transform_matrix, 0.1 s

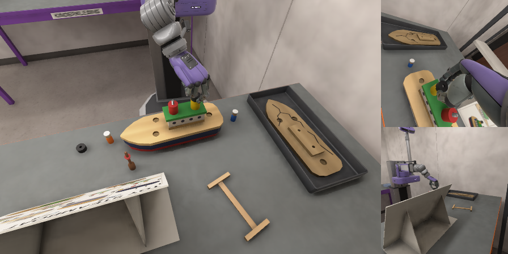R 668 14 169, -1 0 -100, 76 65 -1, 22, tips 15 30 121, 24 67 123, 6 68 123, -8 29 69, -16 30 60. Base. Camera 1102 -80 574, -61 11 -79, 17 99 1
matrix: -0.653 0.757 -0.014 0.668 0.758 0.653 0.001 0.014 0.009 -0.010 -1.000 0.169; gripper: 0.022; thumb: 0.015 0.030 0.121; index: 0.024 0.067 0.123; middle: 0.006 0.068 0.123; ring: -0.008 0.029 0.069; little: -0.016 0.030 0.060
base: 0.000 0.000 0.000

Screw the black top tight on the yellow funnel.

matrix: -0.192 0.981 -0.005 0.668 0.981 0.192 0.000 0.015 0.001 -0.005 -1.000 0.169; gripper: 0.007; thumb: 0.016 0.042 0.117; index: 0.023 0.060 0.121; middle: 0.006 0.062 0.120; ring: -0.008 0.028 0.065; little: -0.016 0.030 0.058
